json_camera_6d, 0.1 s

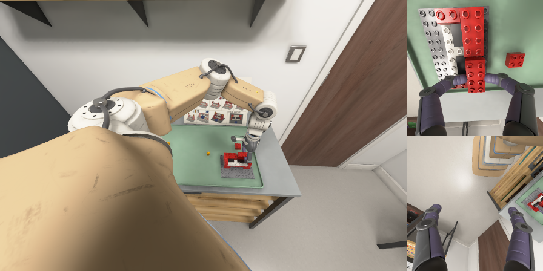R 331 213 63, 0 70 72, -53 -61 59, 126, tips 0 -74 146, 0 74 147. L 204 103 679, -1 67 74, 5 -74 67, 28, tips 0 24 130, 0 -20 130. Base. Head 58 46. Camera 614, 0 -70 -72
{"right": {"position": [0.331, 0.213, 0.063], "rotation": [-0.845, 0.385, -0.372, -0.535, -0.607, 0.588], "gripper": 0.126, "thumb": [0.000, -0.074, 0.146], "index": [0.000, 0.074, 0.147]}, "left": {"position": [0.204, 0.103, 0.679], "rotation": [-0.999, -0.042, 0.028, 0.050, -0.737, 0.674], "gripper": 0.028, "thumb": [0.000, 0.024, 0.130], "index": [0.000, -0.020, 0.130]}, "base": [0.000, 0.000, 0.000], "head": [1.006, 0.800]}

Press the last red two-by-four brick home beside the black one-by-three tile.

{"right": {"position": [0.331, 0.213, 0.063], "rotation": [-0.845, 0.384, -0.372, -0.535, -0.606, 0.589], "gripper": 0.126, "thumb": [0.000, -0.074, 0.146], "index": [0.000, 0.074, 0.147]}, "left": {"position": [0.204, 0.104, 0.679], "rotation": [-0.999, -0.042, 0.029, 0.051, -0.737, 0.674], "gripper": 0.013, "thumb": [0.000, 0.021, 0.129], "index": [0.000, -0.016, 0.129]}, "base": [0.000, 0.000, 0.000], "head": [1.006, 0.800]}
